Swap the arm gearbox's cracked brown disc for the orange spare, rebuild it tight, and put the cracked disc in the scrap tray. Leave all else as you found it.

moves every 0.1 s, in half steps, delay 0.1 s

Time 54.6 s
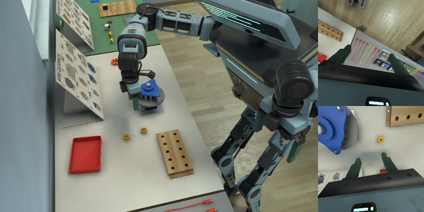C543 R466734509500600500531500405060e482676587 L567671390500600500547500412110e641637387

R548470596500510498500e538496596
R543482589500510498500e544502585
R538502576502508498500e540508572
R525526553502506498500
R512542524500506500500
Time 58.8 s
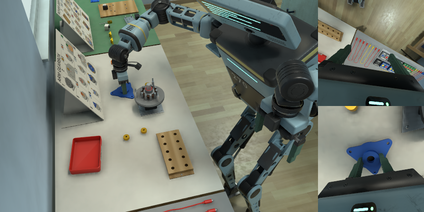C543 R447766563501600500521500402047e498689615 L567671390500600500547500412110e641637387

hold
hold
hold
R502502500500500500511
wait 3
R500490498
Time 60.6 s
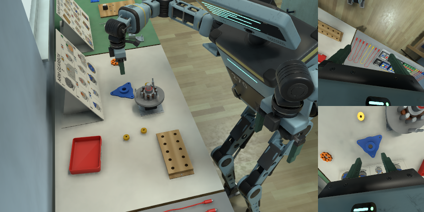C543 R449731561501600500521500402058e500681618 L567671390500600500547500412110e641637387

R572486433
R579500429
R582504427e482486477
R579510429e478484472
R572518433e475492467
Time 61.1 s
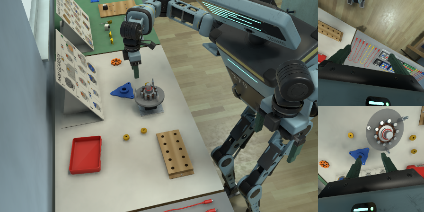C543 R467728544500600501521501402058e497679614 L567671390500600500547500412110e641636387

R555534453e478504472
R529544475e488508486
R510542492
R502534498
R500520500
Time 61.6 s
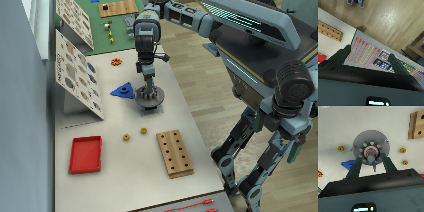C543 R479737533500600501521500402058e493680609 L567671390500600500547500412110e641637387

R500508500
hold
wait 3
R500500500500500500460
R500500500500500500460
R500500500500500500460
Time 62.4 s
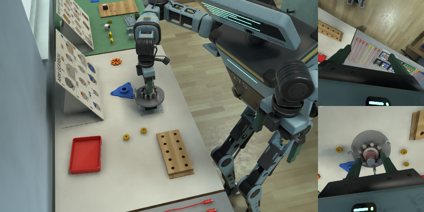C543 R479739533501600500521500402042e493680609 L567671390500600500547500412110e641637387

R500500500500500500460
R500500500500500500472
hold
R500492500
R500478500
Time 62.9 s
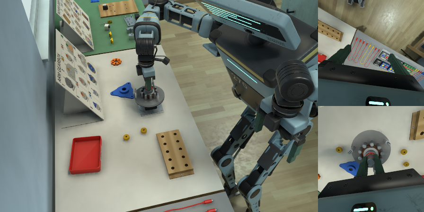C543 R479739533501600500521500402018e493680609 L567671390500600500547500412110e641637387

R500462500
R500450500
R488442500
R469442501
R444454505
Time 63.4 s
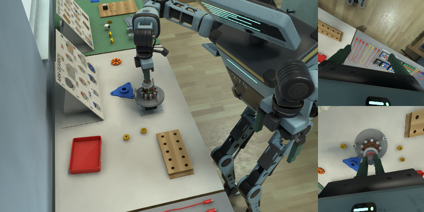C543 R476725534500600500521500402018e493677608 L567671390500600500547500412110e641637387

R415476508e491486482
R399494507e486490475
R393500508e483494471
R405514508
R428534506
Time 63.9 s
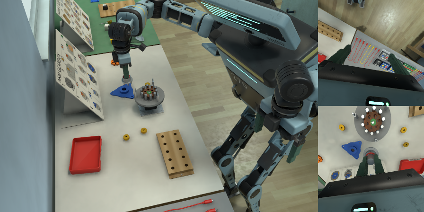C543 R453723536501600500521500402018e490675603 L567672390500600500547500412110e641637387

R457564505
R482590501
R496604499
R500606500
R500590500e495524493
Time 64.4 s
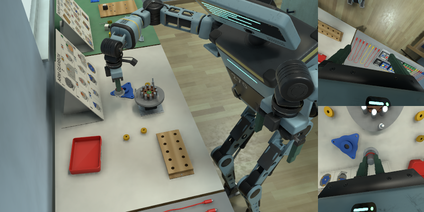C543 R445744536501600501521500402018e487681600 L567671390500600500547500412110e641637387

R500568500
R500544500
R502532500
R500516500
hold
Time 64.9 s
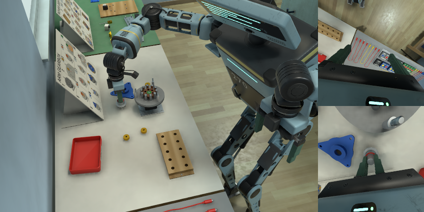C543 R445759536501600500521500402018e486687598 L567671390500600500547500412110e641637387

hold
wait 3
R500502500500500500511
hold
hold
hold
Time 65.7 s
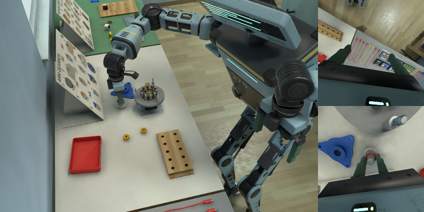C543 R445759536501600500521500402029e486687598 L567671390500600500547500412110e641637387

R500492500
R500478500
R500454500
R502432500
R502418500
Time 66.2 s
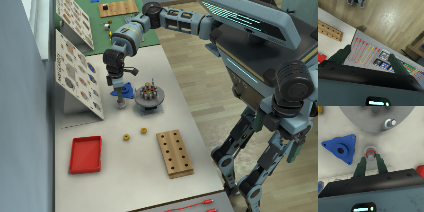C543 R445750536501600500521500402029e487684600 L567671390500600500547500412110e641637387

R502414498
R517424493e504470503
R543444487
R569466479
R588488473
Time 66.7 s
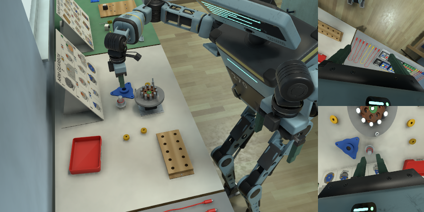C543 R454733533500600500521500402029e489678602 L567671390500600500547500412110e641637387

R597498470
R599500468
R590510471500500498500e497494495
R575530477
R549544486
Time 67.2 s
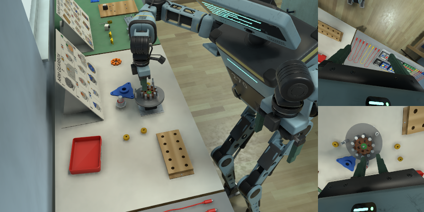C543 R476734526500600501521501402029e489677602 L567672390500600500548500412110e641637387

R521548494
R506542499
R500530500
R500518500
R500508500
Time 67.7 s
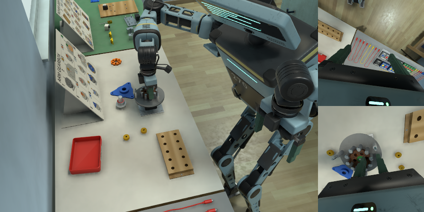C543 R481744525501600501521500402029e488681601 L567671390500600500547500412110e641637387

hold
hold
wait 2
R500500500500500500470
hold
hold
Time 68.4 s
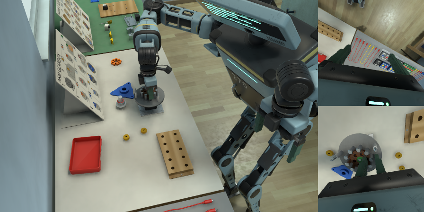C543 R481745525501600501521500402011e488682601 L567671390500600500547500412110e641637387

hold
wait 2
R500492500
R500480500
R500464500
R500452500
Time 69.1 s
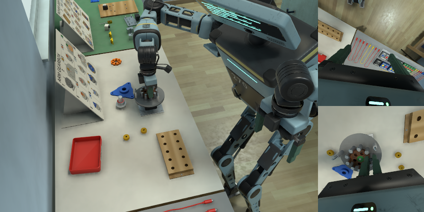C543 R481743525501600501521500402010e488681601 L567671390500600500547500412110e641637387

R500446498e501472496
R501442494
R506452479
R512478455
R518504432
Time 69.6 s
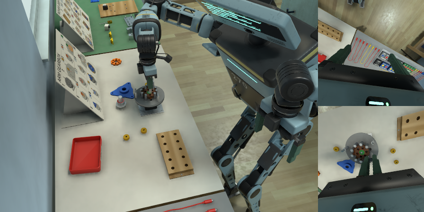C543 R482728522501600500521500402010e487674596 L567671390500600500547500412110e641637387

R523524417
R524536409e471498412
R524538407
R526538407
R526540409
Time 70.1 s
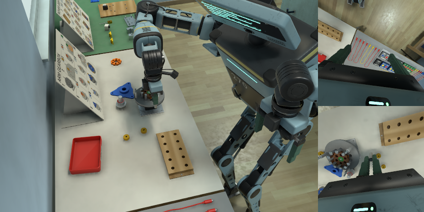C543 R488736498501600501521501402010e479675571 L567671390500600500547500412110e641637387

R522548421
R516564442
R508566467e499528461
R502552486
R500528498
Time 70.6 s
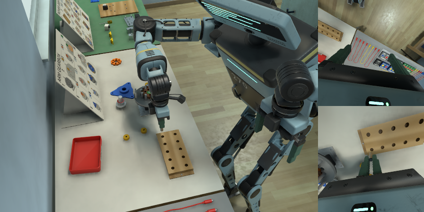C543 R492751482501600501521501402010e478682556 L567671390500600500547500412110e641637387

R500512502
R500502502
hold
hold
hold
R502510500
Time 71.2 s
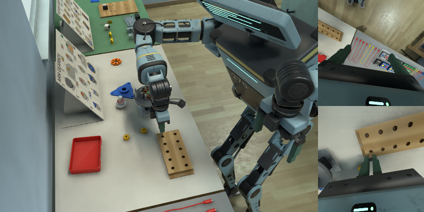C543 R492753482501600501521500402010e478683556 L567671390500600500547500412110e641637387

R504518501
R502524500
R500524500
R500522500
R500516500
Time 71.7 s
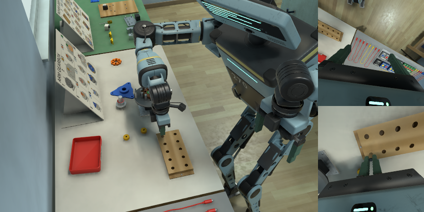C543 R493759482501600501521500402010e478686555 L567671390500600500547500412110e641637387

R500508500
hold
hold
R500502500500500500514
hold
hold
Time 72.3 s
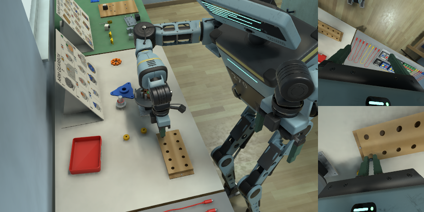C543 R493760482501600501521500402020e478686555 L567671390500600500547500412110e641637387

hold
R500492500
R500478500
R500456500
R500434500
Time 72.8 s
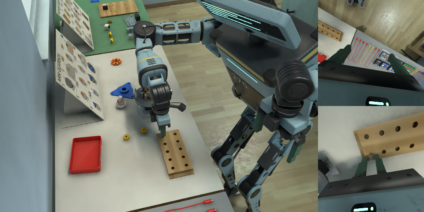C543 R493757482501600501521500402024e478686555 L567671390500600500547500412110e641637387

R500420502
R499416506e504452513
R494426525e504454533
R486448554
R478472579
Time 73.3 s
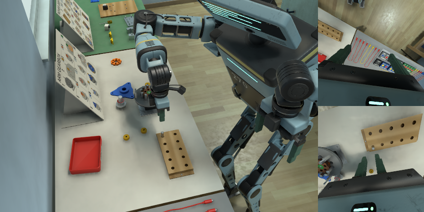C543 R492737486500600500521500402024e478675560 L567671390500600500547500412110e641636387

R474488593
R473494599
R475496599
R473494599
R473494599e536506596
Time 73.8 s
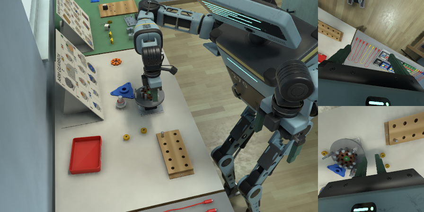C543 R484734515501600500521500402024e484676592 L567671390500600500547500412110e642636386

R473494599e545508593
R475494599e549514590
R476504589
R481528572
R486544546
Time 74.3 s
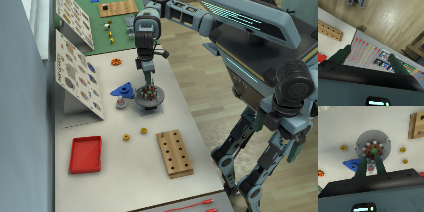C543 R478735539501600500521500402024e497680614 L567671390500600500547500412110e641637387

R493546519
R497540504
R500528500
R500516500
R500508500
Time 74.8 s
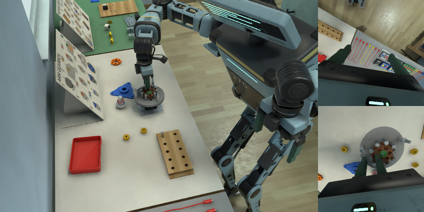C543 R477744542501600501521500402024e498684615 L567671390500600500547500412110e641637387

R500502500
hold
hold
hold
R500500500500500500476
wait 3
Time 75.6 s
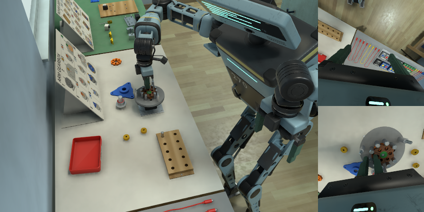C543 R477745542501600501521500402011e498684615 L567671390500600500547500412110e641637387

hold
hold
R500492500
R500478500
R500464500
R500452498
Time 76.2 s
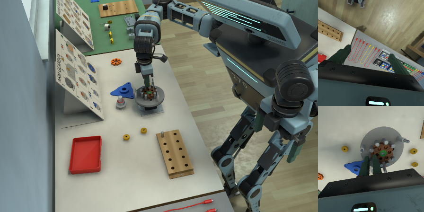C543 R477741542501600501521500402010e498683616 L567671390500600500547500412110e641637387

R500444498
R503440494
R512446478e489474482 Le500502500
R525460452e474470463
R537476429e463472445
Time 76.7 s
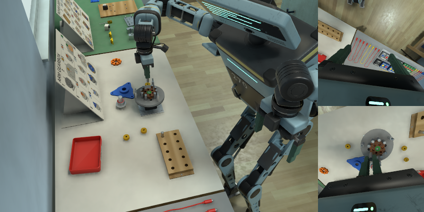C543 R480726537501600501521500402010e495677611 L567671390500600500547500412110e641637387

R545490414e457472430
R548496409
R549498407
R549500407
R546500409e472478402
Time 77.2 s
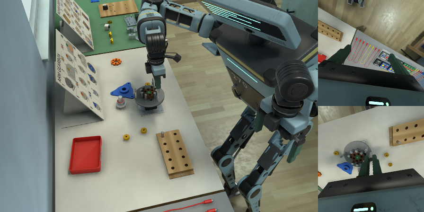C543 R492724512500600501521501402010e484671588 L567671390500600500547500412110e641637387

R546498409e479478399
R548498409e486482396
R545506414e493486401
R539522428
R525544448
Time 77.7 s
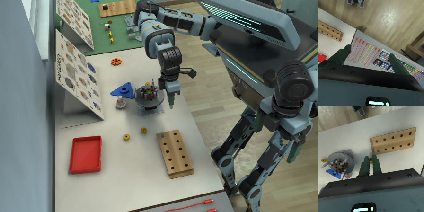C543 R504726489500600501521501402010e480667561 L567672390500600500548500412110e641637387

R513574474
R503594494
R500598500e494546489
R500582500
R500556500
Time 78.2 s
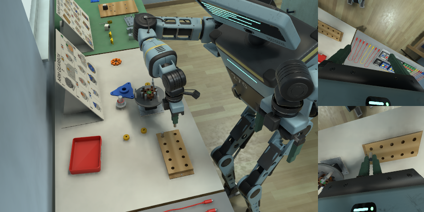C543 R506749485501600501521501402010e478678555 L567671390500600500547500412110e642636387

R500534502
hold
hold
hold
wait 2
R500510500
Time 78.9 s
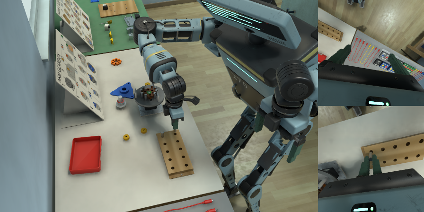C543 R506753485501600500521500402010e478680555 L567671390500600500547500412110e641637386

R500518498
R500524498
R500522500
R502520500
R500516500
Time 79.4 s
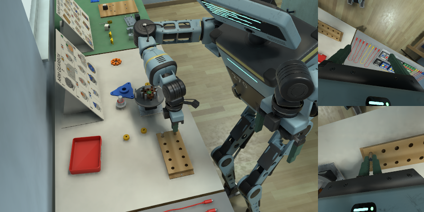C543 R506758485501600501521500402010e478684554 L567671390500600500547500412110e641637387

hold
hold
R500500500
hold
R500500500500500500540
R500500500500500500540
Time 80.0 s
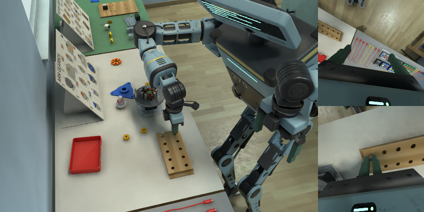C543 R506760485501600500521500402010e478684554 L567671390500600500547500412110e641637387

R500500500500500500540
R500500500500500500540
R500500500500500500532
hold
hold
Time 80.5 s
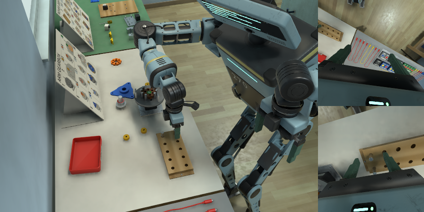C543 R506760485500600500521500402072e478684554 L567671390500600500547500412110e641637387

hold
R500498500
R500484500
R500466500
R500442500
R500422502e502456513
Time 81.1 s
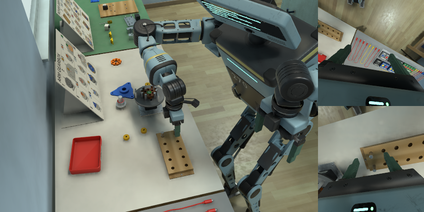C543 R506755485500600500521500402072e478683554 L567671390500600500547500412110e641637387

R491418515e503450527
R482424533e504460547
R465442559e505474576
R453464581e507486599
R448474588
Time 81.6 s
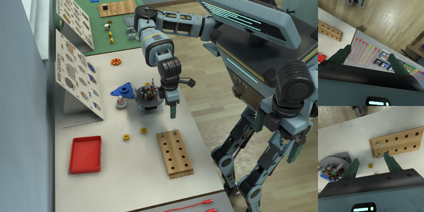C543 R499735497500600500521500402072e480672571 L567672390500600500547500412110e641637386

R449476593
R450476591
R448478590
R448478588e539506592
R451484585e541506582
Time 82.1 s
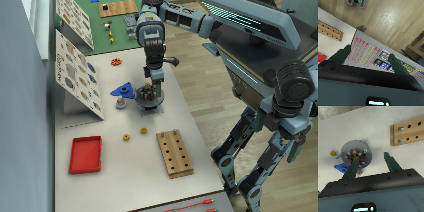C543 R485729522501600500521500402072e488674599 L567671390500600500547500412110e641637387

R462510566
R474536544
R486544522
R497538508
R500522500
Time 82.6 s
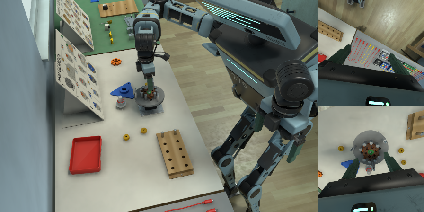C543 R479735533501600500521500402072e493678608 L567671390500600500547500412110e641637387

hold
hold
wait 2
R500514500
R500530500
R500538500
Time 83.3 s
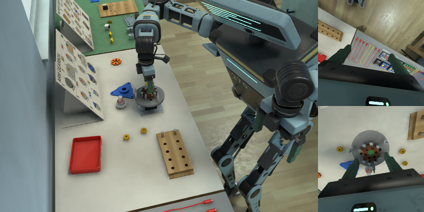C543 R479738533501600501521500402072e493679608 L567671390500600500547500412110e641637387

R498536500
R500528500
R500522500
R500512500
hold
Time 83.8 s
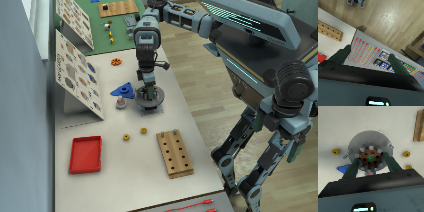C543 R479747533501600501521500402072e492683608 L567671390500600500547500412110e641637387

hold
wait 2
R500500500500500500460
R500500502500500500460
R500500500500500500460
R500500500500500500490
